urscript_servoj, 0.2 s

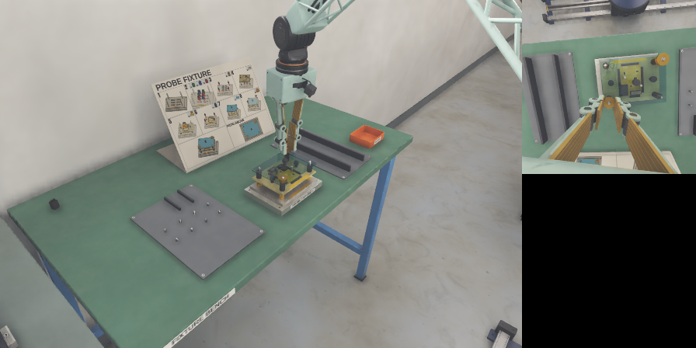R joints 17 49 81 0 50 -4, 899 -263 120, 0 0 -100, 22 98 0, 25. Torso joints 155. Base. Camera 277 534 710, 55 -60 -57, -73 -68 1
servoj([0.2936, 0.8520, 1.4199, 0.0006, 0.8687, -0.0735])
rq_move(219)
set_torso([0.155])
set_base([0.000, 0.000, 0.0000])

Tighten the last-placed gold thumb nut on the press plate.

servoj([0.2929, 0.8509, 1.4227, 0.0002, 0.8669, 0.2780])
rq_move(240)
set_base([0.000, 0.000, 0.0001])
